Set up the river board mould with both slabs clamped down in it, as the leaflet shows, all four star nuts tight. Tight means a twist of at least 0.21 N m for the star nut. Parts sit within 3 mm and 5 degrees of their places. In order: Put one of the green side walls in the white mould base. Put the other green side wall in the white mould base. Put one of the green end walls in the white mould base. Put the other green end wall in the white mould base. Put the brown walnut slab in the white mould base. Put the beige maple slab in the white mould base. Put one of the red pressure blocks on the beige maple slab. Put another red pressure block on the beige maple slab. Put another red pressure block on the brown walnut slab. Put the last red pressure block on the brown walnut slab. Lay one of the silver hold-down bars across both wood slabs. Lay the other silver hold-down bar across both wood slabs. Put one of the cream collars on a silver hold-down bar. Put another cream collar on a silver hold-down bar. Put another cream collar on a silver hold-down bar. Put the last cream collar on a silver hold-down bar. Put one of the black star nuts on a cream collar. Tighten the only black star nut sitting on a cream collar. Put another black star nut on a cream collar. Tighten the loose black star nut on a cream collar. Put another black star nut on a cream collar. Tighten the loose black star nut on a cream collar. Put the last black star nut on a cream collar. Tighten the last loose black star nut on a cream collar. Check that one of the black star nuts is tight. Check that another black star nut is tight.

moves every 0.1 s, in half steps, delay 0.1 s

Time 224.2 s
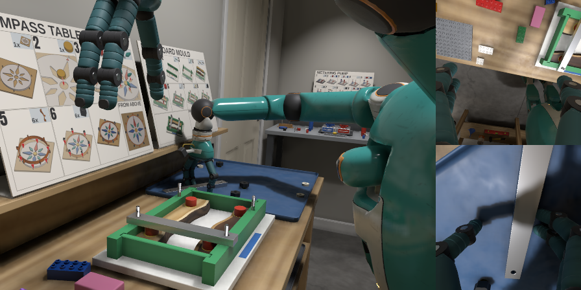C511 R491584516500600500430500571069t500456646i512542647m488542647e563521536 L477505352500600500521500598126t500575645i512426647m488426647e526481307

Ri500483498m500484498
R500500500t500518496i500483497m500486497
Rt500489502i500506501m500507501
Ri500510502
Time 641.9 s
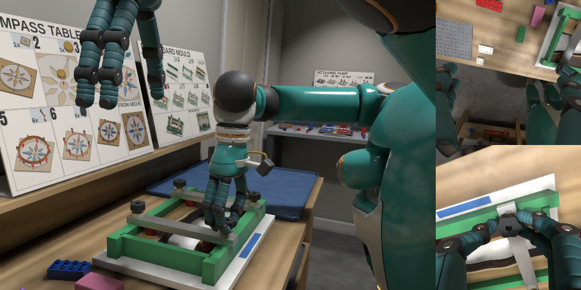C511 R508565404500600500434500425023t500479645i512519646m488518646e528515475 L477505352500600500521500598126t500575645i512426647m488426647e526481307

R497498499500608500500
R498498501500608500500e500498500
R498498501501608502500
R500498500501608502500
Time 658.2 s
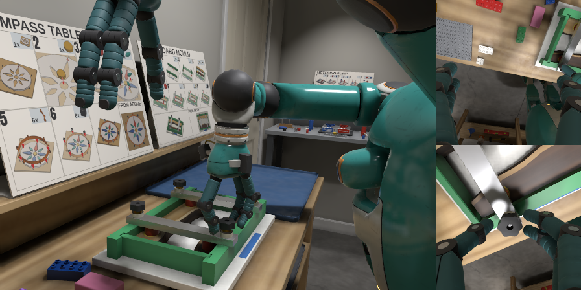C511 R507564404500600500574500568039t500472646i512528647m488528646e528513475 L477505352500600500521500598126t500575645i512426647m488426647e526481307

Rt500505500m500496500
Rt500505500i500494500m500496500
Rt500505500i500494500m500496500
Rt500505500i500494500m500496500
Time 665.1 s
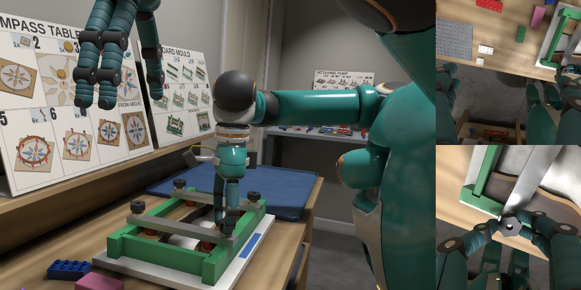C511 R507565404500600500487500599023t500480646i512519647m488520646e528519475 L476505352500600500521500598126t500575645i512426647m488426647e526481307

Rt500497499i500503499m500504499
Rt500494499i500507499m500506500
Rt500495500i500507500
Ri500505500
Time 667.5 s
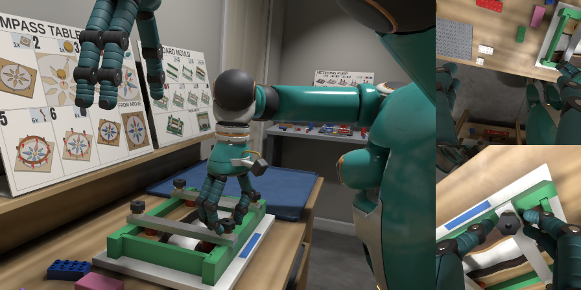C511 R508564404500600500425500434038t500472645i512527646m488527646e528515475 L477505352500600500521500598126t500575645i512426647m488426647e526481307

hold
hold
hold
R500502500
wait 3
Rt500505500i500495500m500496501
hold
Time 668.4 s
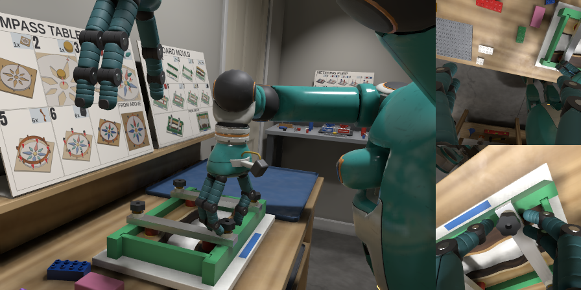C511 R508564404500600500425500434038t500472645i512527646m488527646e528515475 L477505352500600500521500598126t500575645i512426647m488426647e526481307

Rt500505500
Rt500505500i500495500m500495500
Rt500502500i500495500m500494500
Rt500499500i500495500m500494500
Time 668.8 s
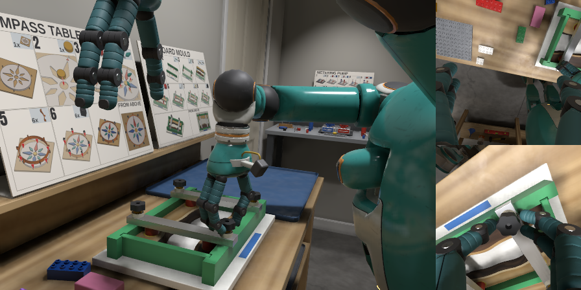C511 R508564404500600500425500434029t500477646i512522646m488523647e528515475 L477505352500600500521500598126t500575645i512426647m488426647e526481307

Rt500499500i500495500m500494500
Rt500507498i500496499m500495498
Rt500521492i500487495m500487495
Rt500532484i500479490m500478490
Rt500535481i500475488m500475488
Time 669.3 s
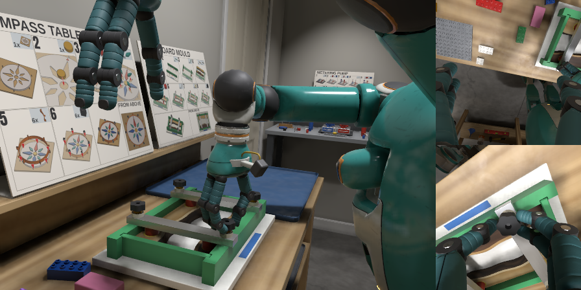C511 R508564404500600500425500434022t500479645i512518646m488518646e528515475 L477505352500600500521500598126t500575645i512426647m488426647e526481307

hold
Rt500533483i500475489
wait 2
R499498498500508500500
R499498498500514500500
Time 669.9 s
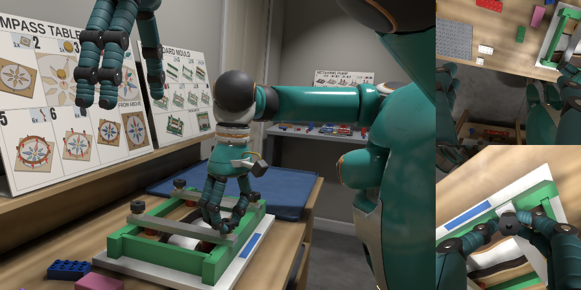C511 R508565404500600500425500434021t500480645i512518646m488517646e528516476 L477505352500600500521500598126t500575645i512426647m488426647e526481307

R499498498500516500500
R499498498500516500500
R499498498500516500500
R497498499500518500500
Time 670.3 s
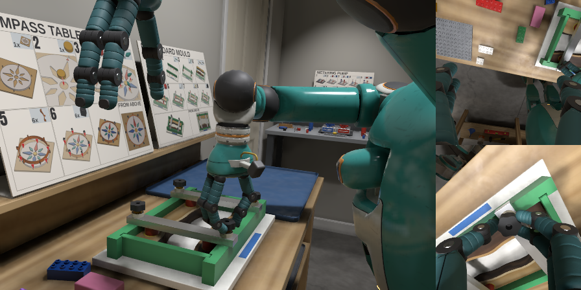C511 R508565404500600500418500443021t500480645i512517646m488517646e528516476 L477505352500600500521500598126t500575645i512426647m488426647e526481307

R497498499500518500500
R498498501500516500500
R498498501500516500500
R497498499500518500500
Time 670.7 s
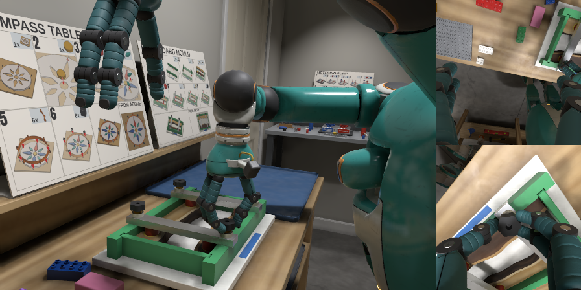C511 R508565404500600500411500454021t500480645i512517646m488517646e528516476 L477505352500600500521500598126t500575645i512426647m488426647e526481307

R499498498500518500500
R499498498500516500500
R498498501502516499500
R498498501502518499500
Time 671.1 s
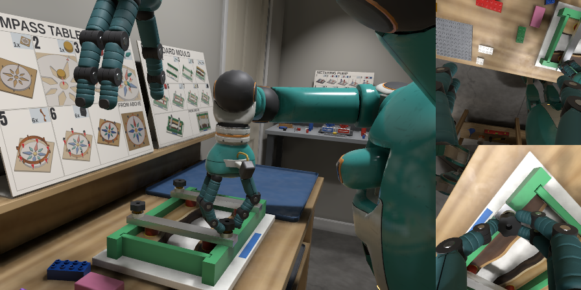C511 R508565404500600500406500465020t500480645i512517646m488517646e528516475 L477505352500600500521500598126t500575645i512426647m488426647e526481307

R498498501500518500500
R500498500500516500500
R497498499500516500500
R497500499500518500500
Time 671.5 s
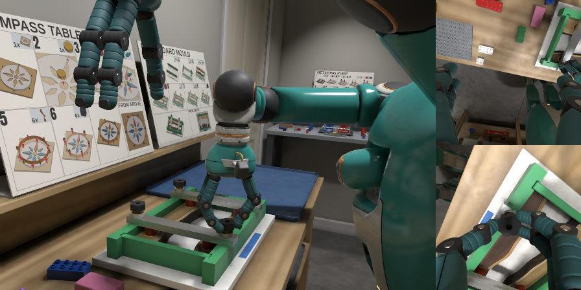C511 R508565404500600500403500476020t500480645i512517646m488517646e528516475 L477505352500600500521500598126t500575645i512426647m488426647e526481307

R498500501500518500500
R498500501500518500500
R498498501500518500500
R498498501500516500500
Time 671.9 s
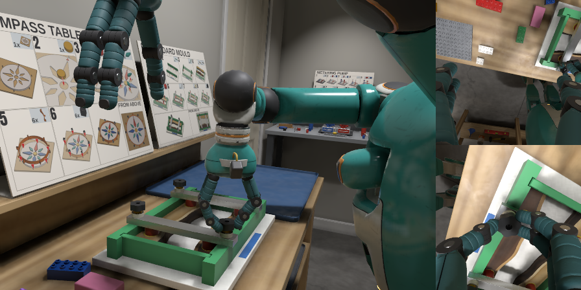C511 R508565404500600500401500489020t500480645i512517646m488517646e528517475 L477505352500600500521500598126t500575645i512426647m488426647e526481307

hold
hold
hold
R498500501500510500500
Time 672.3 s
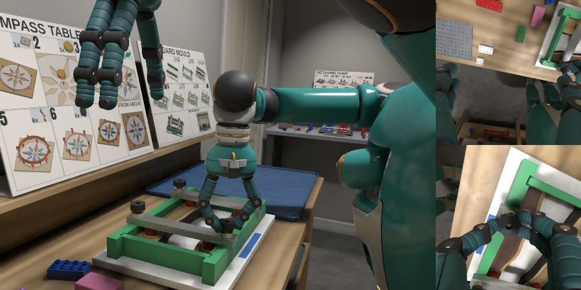C511 R508565404500600500400500494020t500480645i512517646m488517646e528517475 L477505352500600500521500598126t500575645i512426647m488426647e526481307

R498500501500516500500
R500500500502516499500
R500500500502516499500
R498500501500516500500
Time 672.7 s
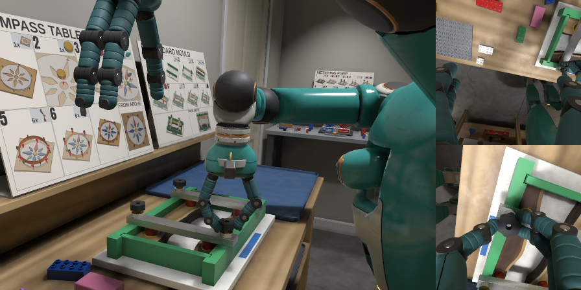C511 R508565404500600500400500503020t500480645i512517646m488517646e528517475 L477505352500600500521500598126t500575645i512426647m488426647e526481307

R498500501500516500500
R498500501500518500500
R498498501500518500500e499492503
R498498501500516500500
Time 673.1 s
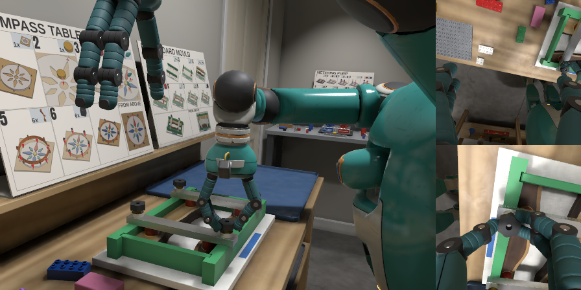C511 R508565404500600500401500515020t500480645i512517646m488517646e528517475 L477505352500600500521500598126t500575645i512426647m488426647e526481307

R498498501500516500500
R498498501500516500500
R498498501500516500500
R498498501500518500500
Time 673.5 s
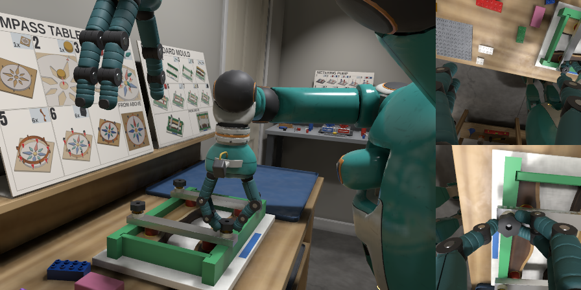C511 R508565404500600500403500526020t500480645i512516646m488517646e528516475 L477505352500600500521500598126t500575645i512426647m488426647e526481307

R500498500500518500500
R500498500500516500500
R500500500500516500500
R500500500500514500500
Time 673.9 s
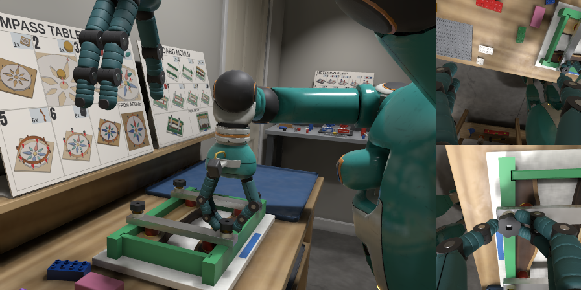C511 R508565404500600500407500536020t500480645i512516646m488518646e528517475 L477505352500600500521500598126t500575645i512426647m488426647e526481307

R501498502500510500500
R501498502500508500500t500531483m500473488
hold
R499500503500506500500
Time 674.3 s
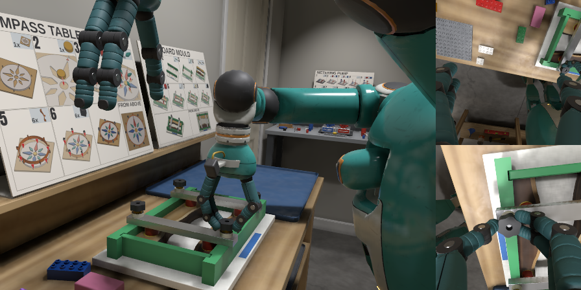C511 R508565404500600500409500542020t500480645i512516646m488518646e528517475 L476505351500600500521500598126t500575645i512426647m488426647e526481307

R499500503500508500500
R499498503502508499500
R499498503502508499500
R499498503500508500500
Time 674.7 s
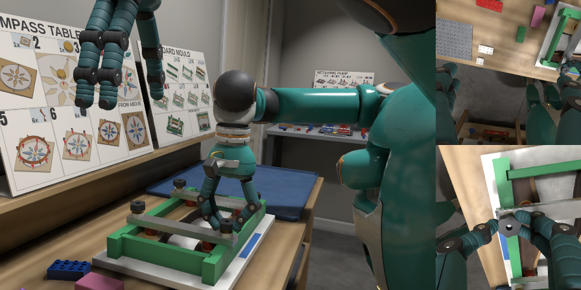C511 R508565404500600501411500545020t500480644i512516646m488518646e528517475 L477505351500600500521500598126t500575645i512426647m488426647e526481307

R499498503500508500500
R499498503500508500500
R499498503500508500500
hold
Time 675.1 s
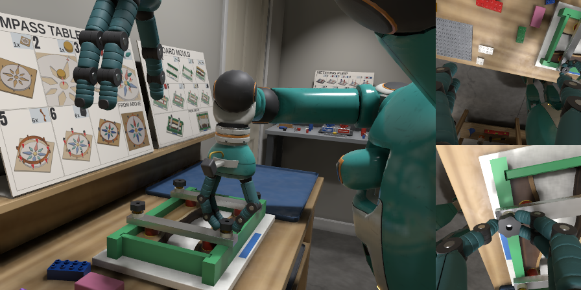C511 R508565404500600501413500548020t500480645i512516646m488518646e528517475 L477505351500600500521500598126t500575645i512426647m488426647e526481307

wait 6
Rt500517493i500488495m500486495
Rt500501500i500499500m500499500
Rt500498500i500501500m500501500
Rt500498500i500503500m500502500
Rt500497500i500504500m500504500
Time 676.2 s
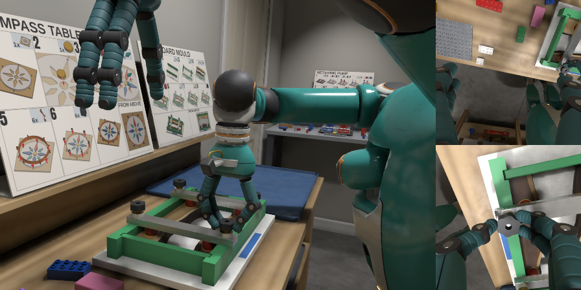C511 R508564404500600501413499550025t500477645i512518646m488519647e528517475 L477505352500600500521500598126t500575645i512426647m488426647e526481307

Rt500493500i500510500m500509500
Rt500488500i500514500m500511500
Rt500491500i500511500m500509500
Rt500496500i500506500
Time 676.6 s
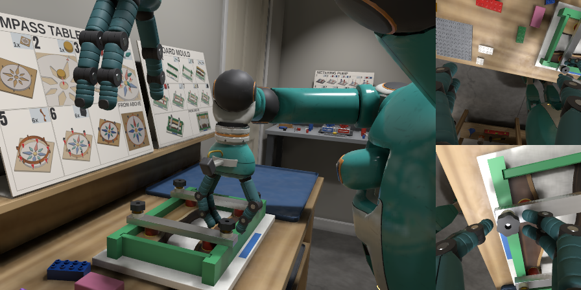C511 R508564404500600501414500550043t500469645i512528646m488528647e528517475 L477505352500600500521500598126t500575645i512426647m488426647e526481307

hold
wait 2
R502494499
R502486499t500499500i500501500m500501500
R499474498
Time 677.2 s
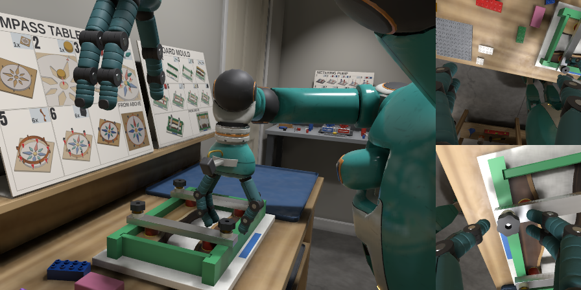C511 R508564404500600500414500550048t500467645i512532646m488531647e528517475 L477505352500600500521500598126t500575645i512426647m488426647e526481307

R496464500
R478464509500496500500m500501500
R460470518500494500500
R447480523500492500500
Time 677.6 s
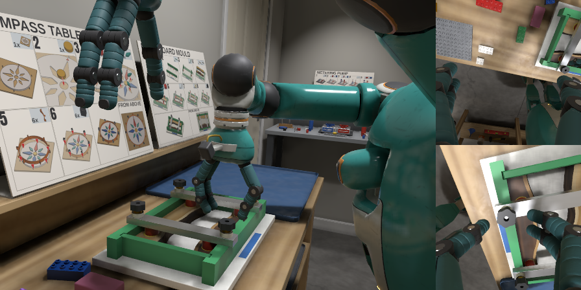C511 R506557405500600500413499549049t500466645i512532646m488532647e528513475 L477505352500600500521500598126t500575645i512426647m488426647e526481307

R439492525500492500500
R437498526500492500500
R437500526500490500500
R436502524500490500500
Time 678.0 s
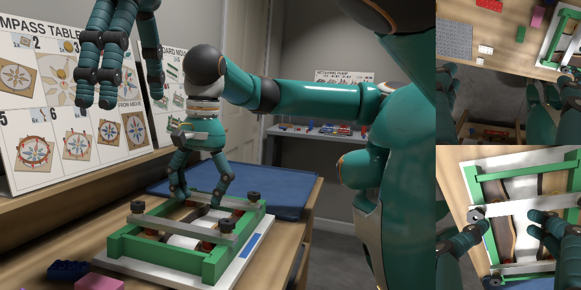C511 R493554410500600500410500544050t500466645i512532646m488533647e528510474 L477505352500600500521500598126t500575645i512426647m488426647e526481307

R434502525501492502500
R435500527499492503500
R437500526499490503500
R436500524501490502500
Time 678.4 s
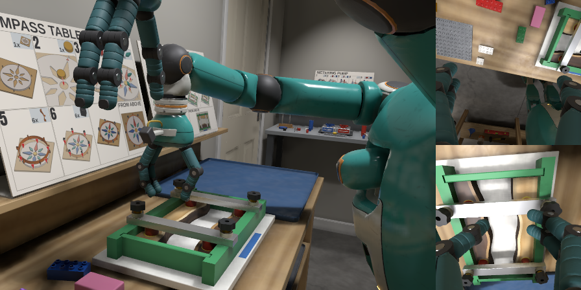C511 R478555416500600500407501538050t500466645i512532646m488533647e528509470 L477505352500600500521500598126t500575645i512426647m488426647e526481307

R438504523500492500500
R453512517500494500500
R471520513501496502500
R486520507
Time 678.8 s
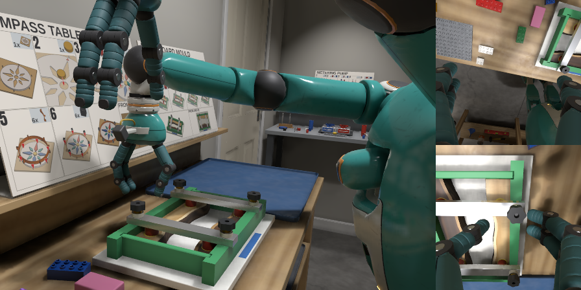C511 R466556421501600500405501531050t500466645i512532646m488533647e529507459 L477505352500600500521500598126t500575645i512426647m488426647e526481307

R495516503
R499508498
hold
hold
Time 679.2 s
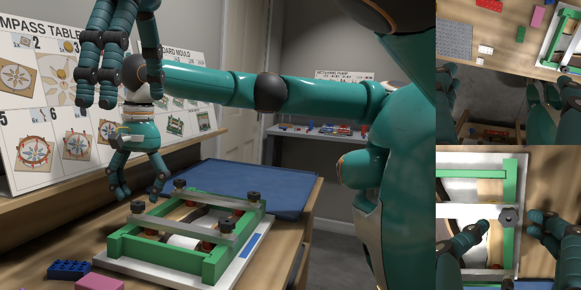C511 R464559422500600500405500531050t500466645i512532646m488533647e529508457 L477505352500600500521500598126t500575645i512426647m488426647e526481307

hold
R500502500
R500506500m500499500
R500510500t500504500i500497500m500497500
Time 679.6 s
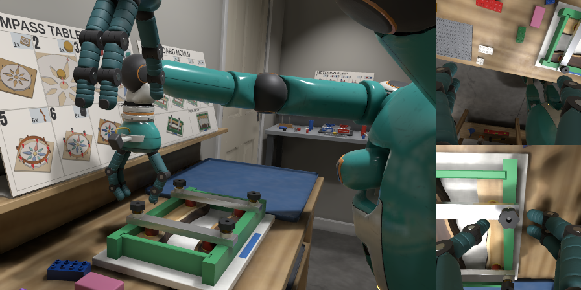C511 R464560421500600500405500531050t500466645i512532646m488533647e529508457 L477505352500600500521500598126t500575645i512426647m488426647e526481307

R500512500t500502500i500498500m500498500
R503512501t500508499i500494499m500494499
R503512501t500501500i500498500m500498500
R501512502t500505499i500497499m500496499
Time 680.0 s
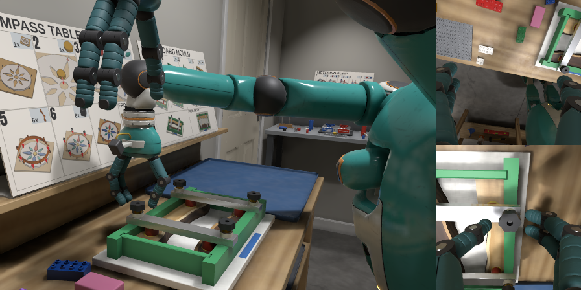C511 R464562422500600500405500531042t500471645i512529646m488529646e529510458 L477505352500600500521500598126t500575645i512426647m488426647e526481307

R500512500t500498501i500501501m500501501
R498510501
R498506501t500498501i500501501
hold
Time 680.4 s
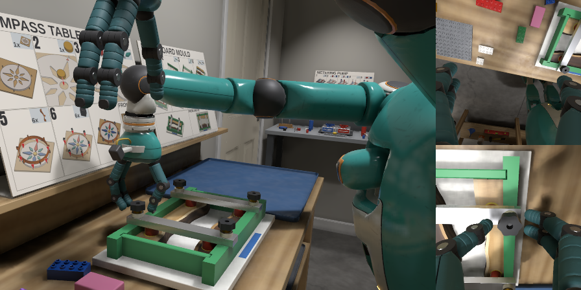C511 R464564422500600500405500531042t500470646i512529647m488529647e528511459 L477505352500600500521500598126t500575645i512426647m488426647e526481307

hold
Rt500505500i500496500m500495500
Ri500495500m500494500
Rt500506500i500495500m500494500
Rt500506500i500495500m500494500
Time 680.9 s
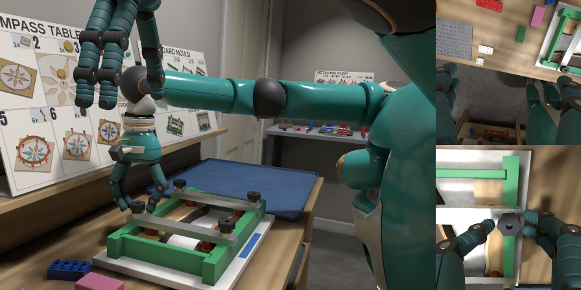C511 R464565422500600500405500531035t500474646i512526647m488525647e529512459 L477505352500600500521500598126t500575645i512426647m488426647e526481307

Rt500506500i500495500m500494500
Rt500506500i500495500m500494500
Rt500501500i500495500m500494500
Ri500498500m500499499
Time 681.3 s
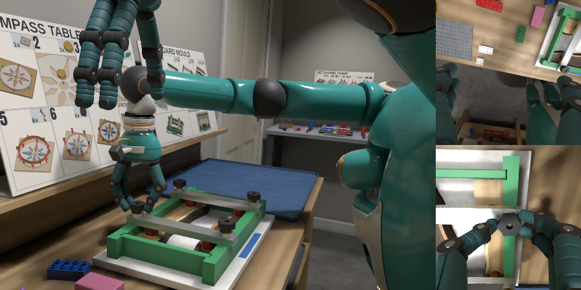C511 R464564422500600500405500531025t500478646i512521647m488520648e529512459 L477505352500600500521500598126t500575645i512426647m488426647e526481307

Rt500514495i500491497m500489496
Rt500527487i500482492m500480491
Rt500536480i500474488m500472487
R500500500t500534481
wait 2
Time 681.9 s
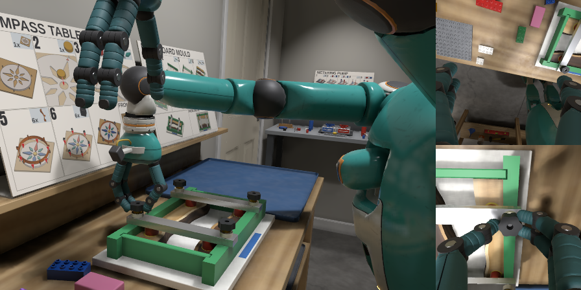C511 R464565422500600500405500531021t500481645i512519646m488518646e528512459 L477505352500600500521500598126t500575645i512426647m488426647e526481307

R500500500500504500500
R500500500500510500500
R498500501500512500500
R499500503500512500500
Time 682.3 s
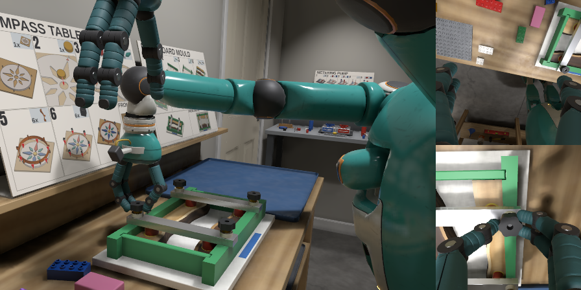C511 R464565422500600500406500535021t500481645i512519646m488519646e528512459 L477505352500600500521500598126t500575645i512426647m488426647e526481307

R499500503500512500500
R499500503500512500500
R501498502500512500500
R501498502500512500500
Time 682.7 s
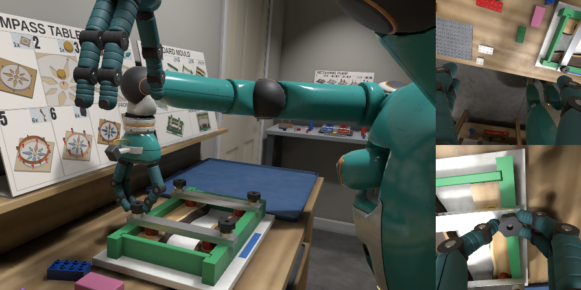C511 R464565421500600500410500543020t500481645i512519646m488518646e528512459 L477505351500600500521500598126t500575645i512426647m488426647e526481307

R501498502500512500500e502492499
R501498502500512500500
R500498500500512500500
R498500501499514498500
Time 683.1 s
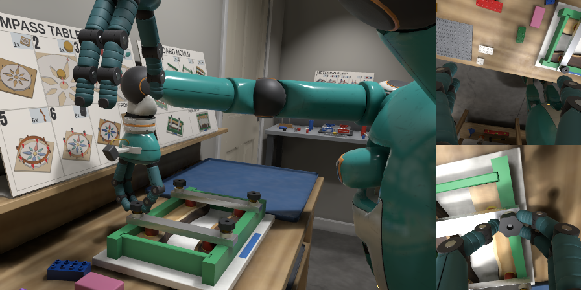C511 R464565421499600500413499550020t500482645i512518646m488519646e529511459 L477505351500600500521500598126t500575645i512426647m488426647e526480307

R501500502500514500500
R501500502500512500500
hold
R501500502500504500500
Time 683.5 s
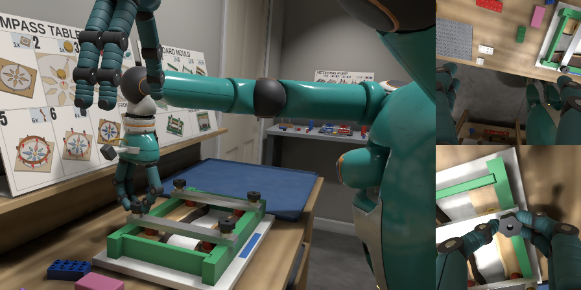C511 R464565421500600500418500557020t500482645i512518646m488519646e529511459 L476505352500600500521500598126t500575645i512426647m488426647e526480307

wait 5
Rt500517493i500488496m500486495
Rt500501500i500499500m500499500
Rt500499500i500501500m500501500
Rt500497500i500503500m500502500
